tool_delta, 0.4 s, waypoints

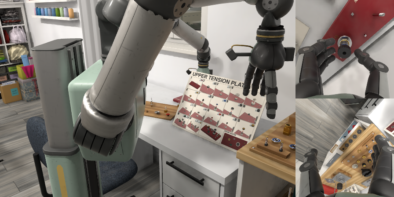R 280 253 629, 0 100 0, 11 0 99, 126, tips 0 -75 145, 23 74 147, 0 74 147, -23 74 147. L 304 529 1490, 0 100 0, 22 0 97, 44, tips 0 32 144, 23 -30 146, 0 -30 147, -23 -30 147. Base. Camera 629, -1 35 94, 100 4 0

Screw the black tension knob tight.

R500500500500500500500 L501499501500500402501t500500500i500500500m500500500r500501500
